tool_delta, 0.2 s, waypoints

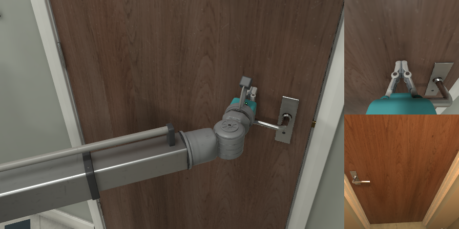R 183 556 778, 41 0 91, 91 0 -41, 0. Camera 1641, -2 63 78, 100 4 0

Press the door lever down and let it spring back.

R479500500
